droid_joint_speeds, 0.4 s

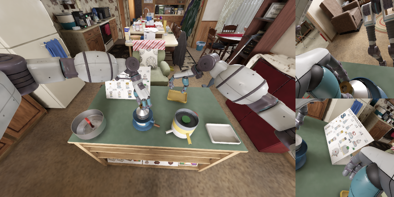R joints 74 50 -46 102 76 -71 -10, 740 -210 1011, 0 0 -100, 64 77 0, 62, tips 21 17 153, 29 99 154, 6 99 154. L joints 111 35 -101 95 126 -73 -87, 613 36 974, 0 0 -100, 74 67 0, 25, tips 23 -33 153, 31 -79 155, 6 -77 153. Torso joints 491. Base. Head 0 45. Camera 191 -1 1459, 71 0 -71, 0 -100 0

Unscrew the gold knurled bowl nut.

[-0.01, 0.00, 0.00, 0.00, 0.00, 0.00, 0.00, 0.48, 0.000, 0.000, 0.000, 0.000, 0.000, 0.000, 0.000, 0.000, 0.000, 0.03, 0.15, -0.05, 0.18, -0.08, 0.41, 0.53, 0.91, 0.000, 0.000, 0.000, 0.000, 0.000, 0.000, 0.000, 0.000, 0.000, 0.001, 0.000, 0.000, 0.000, 0.00, 0.00]
